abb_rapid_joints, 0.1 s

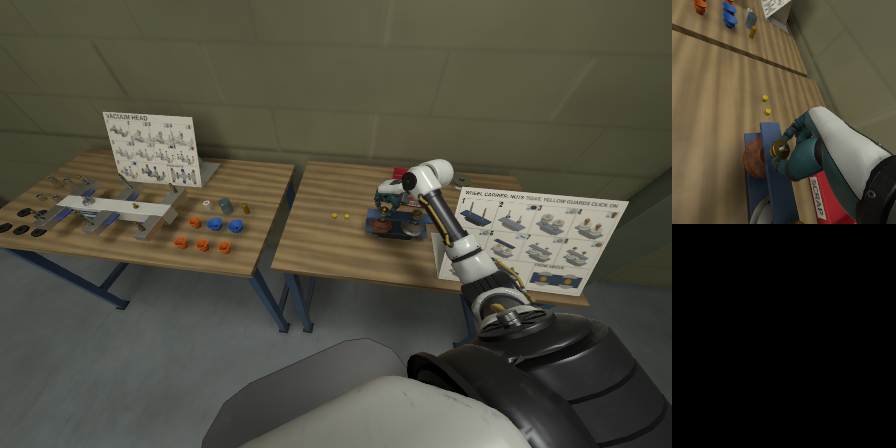R joints 16 39 97 53 -76 -19, 499 -386 125, 1 1 -100, 91 42 1, 14, tips 15 27 124, 15 66 126, 7 45 62, -10 42 56, -22 42 51. Torso joints 443. Base. Head -22 50. Camera 63 -35 692, 59 -24 -77, -37 -93 0
MoveAbsJ [15.5,38.7,97.5,52.8,-75.8,-19.2], vmax, fine, tool0;
g_MoveTo 13.7;
Set_thumb [15.1,26.6,124.4];
Set_index [15.0,66.0,125.6];
Set_middle [6.6,44.8,62.3];
Set_ring [-9.7,42.2,56.5];
Set_little [-21.8,41.8,51.3];
Set_torso [443.3];
Set_base [0.0,0.0,0.0];
Set_head [-22.0,50.0];

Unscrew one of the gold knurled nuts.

MoveAbsJ [19.6,39.3,92.1,61.5,-80.4,-34.3], vmax, fine, tool0;
g_MoveTo 0.0;
Set_thumb [16.0,41.6,120.5];
Set_index [17.3,51.1,121.6];
Set_middle [6.6,44.8,62.2];
Set_ring [-9.8,42.4,56.4];
Set_little [-21.5,41.9,51.2];
